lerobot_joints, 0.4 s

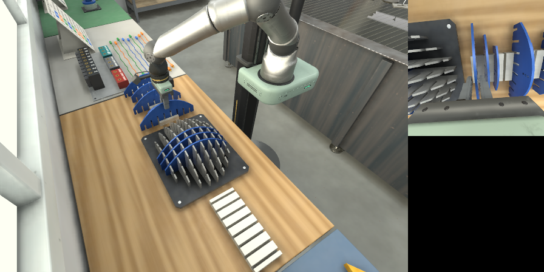R joints 59 51 -58 101 51 59 -47, -39 -520 95, 0 0 -100, -100 -1 0, 16. Torso joints 562. Base. Camera 662 -721 674, -59 32 -74, 49 87 -2
{"j1.pos": 58.5, "j2.pos": 51.1, "j3.pos": -58.4, "j4.pos": 101.0, "j5.pos": 51.0, "j6.pos": 58.8, "j7.pos": -47.3, "grip.pos": 14, "t1.pos": 562.0, "forward.pos": 0.0, "left.pos": 0.0, "turn_left.pos": 0.0}

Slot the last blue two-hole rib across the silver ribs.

{"j1.pos": 58.6, "j2.pos": 51.2, "j3.pos": -58.3, "j4.pos": 101.1, "j5.pos": 51.0, "j6.pos": 58.6, "j7.pos": -47.4, "grip.pos": 0, "t1.pos": 562.0, "forward.pos": 0.0, "left.pos": 0.0, "turn_left.pos": 0.0}
